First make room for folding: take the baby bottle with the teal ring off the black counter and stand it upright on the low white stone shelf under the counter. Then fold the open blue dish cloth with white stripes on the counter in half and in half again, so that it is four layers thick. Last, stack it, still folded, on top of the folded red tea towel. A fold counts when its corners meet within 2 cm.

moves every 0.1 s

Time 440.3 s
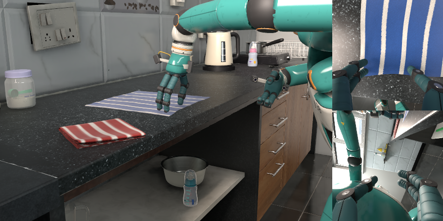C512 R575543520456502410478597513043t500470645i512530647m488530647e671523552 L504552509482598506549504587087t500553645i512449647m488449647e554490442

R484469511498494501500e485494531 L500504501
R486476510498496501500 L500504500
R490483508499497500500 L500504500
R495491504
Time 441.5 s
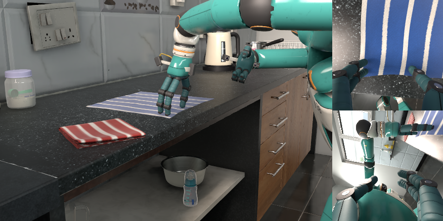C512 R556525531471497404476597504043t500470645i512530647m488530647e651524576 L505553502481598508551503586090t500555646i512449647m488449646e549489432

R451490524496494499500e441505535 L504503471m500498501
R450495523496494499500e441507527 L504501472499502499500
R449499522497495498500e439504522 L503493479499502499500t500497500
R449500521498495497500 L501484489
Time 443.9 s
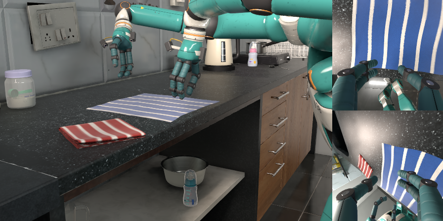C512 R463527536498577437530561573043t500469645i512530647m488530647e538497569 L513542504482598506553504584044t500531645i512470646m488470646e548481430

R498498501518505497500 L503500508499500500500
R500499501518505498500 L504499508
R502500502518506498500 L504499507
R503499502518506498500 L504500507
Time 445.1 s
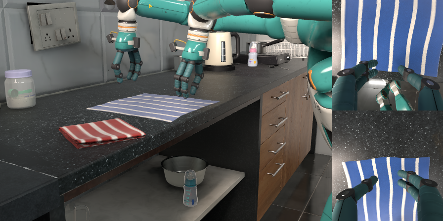C512 R468538541492599510553496584043t500469645i512530647m488530647e538490569 L516544511482598505553505584044t500531645i512470646m488470646e552483438

R501525500
R501512500 L500501500
hold
hold
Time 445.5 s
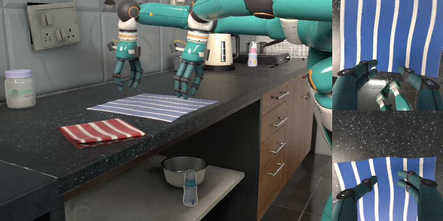C512 R468542541492599510554495584043t500469645i512530647m488530647e539492570 L516544511482598505553505584044t500531645i512470646m488470646e552483438

R500509501 L499509501500501500500
R501518501500501500500 L498517502
R501521501 L498518502500501500500
R500518501500501500500 L498515501
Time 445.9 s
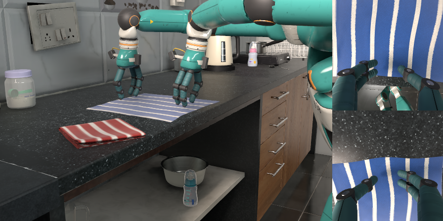C512 R468550541492599511554495584043t500469645i512530647m488530647e539494570 L515550511482598505555505584044t500531645i512470646m488470646e552486439

R500515500 L500513501
R500512500 L500510501
R501508500 L500506500
Rt500498501
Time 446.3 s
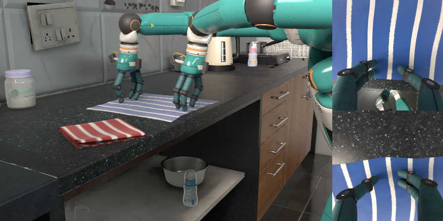C512 R468552541491599510555497583042t500471645i512530647m488530647e539496570 L515553511482598506555505584043t500531645i512470646m488470646e552488439

Rt500498501 Lt500501501
Rt500497501 Lm500500501
hold
R501506501
R501504500t500496502 Lt500501502
R500504500 Lm500499501
hold
Lt500502501
Rt500496501
Rt500503501i500496500m500496500 Lt500496500i500504500m500505500
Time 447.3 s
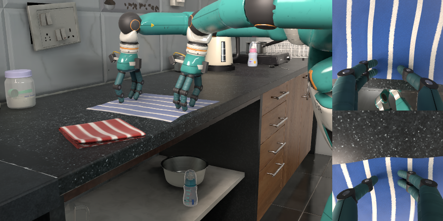C512 R468552541491599510555496583043t500470646i512530647m488530647e539496570 L515553511483598507555504584043t500530646i512470646m488470647e552488439

Rt500505500i500495500m500495500 Lt500494500
Rt500505500i500495500m500495500 Lm500506500
R501505501t500506500i500495500m500495500 Li500504501m500506500
Ri500495500m500495500 Lt500494500i500504501m500506500
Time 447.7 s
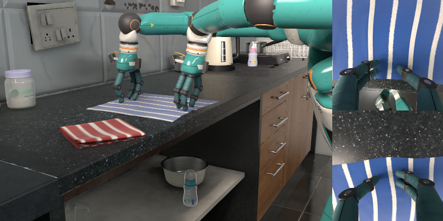C512 R468552541491599510555497583035t500473646i512525647m488525647e539496570 L515553512483598507555504584037t500528646i512474646m488473647e552488439

Rt500506500i500495500m500495500 Lt500494499i500505500
Rt500506500i500495500m500495500 Lt500494500i500506500m500506500
Rt500507499i500495500m500495500 Lt500494500i500506500m500506500
Rt500507499i500495500m500495500 Lt500495500i500505500m500506500
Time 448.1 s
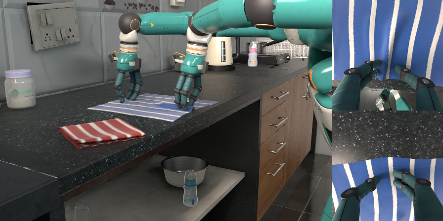C512 R468552541491599510555497583025t500477646i512519647m488519647e539496570 L515553511482598506555505584029t500524646i512481647m488476647e552488439

Rt500506499i500495500m500495500 Lt500494500i500506500m500506500
Rt500505500i500495500m500495500 Lt500494500i500506500m500506500
Rt500505500i500495500m500495500 Lt500494500i500506500m500506500
Rt500505500i500495500m500495500 Lt500494500i500506500m500506500
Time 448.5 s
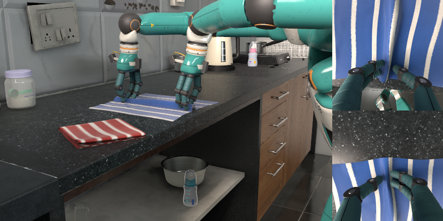C512 R468552541491599510555496584015t500481646i512513647m488513647e539496570 L515553511482598506555505584019t500519646i512487647m488480647e552488439

Rt500505500i500495500m500495500 Lt500494499i500506499m500506499
Rt500505500i500495500m500495500 L500506501t500494499i500506499m500507499
Rt500505500i500495500m500495500 Lt500494500i500506500
Rt500506500i500494500m500495500 Lt500495500
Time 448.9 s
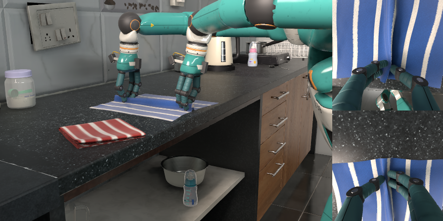C512 R468552541492599510555496584004t500486646i512507647m488507646e539496570 L514553511482598505555506584007t500512645i512494647m488482647e552488439

Rt500506500i500494500m500495500 Lt500495500i500505500m500505500
Rt500506500i500494500m500496501 Lt500495500i500505500m500505500
Rt500506499m500496500 Lt500495500
Rt500507499 Lt500494500m500505500
